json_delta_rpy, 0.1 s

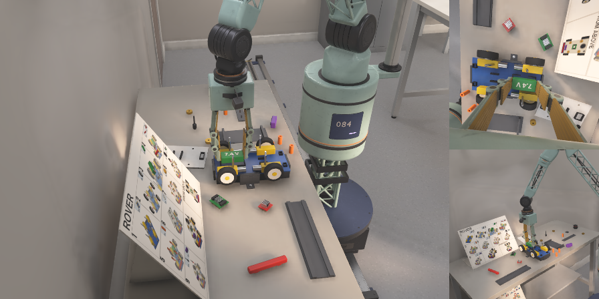R 456 -489 86, 0 0 -100, 1 -100 0, 69. Base. Camera 1445 -585 798, -81 6 -58, 9 100 -3

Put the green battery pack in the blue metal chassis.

{"arm": {"position": {"x": 0.8, "y": 0.8, "z": -2.6}, "grip": 0.32}}
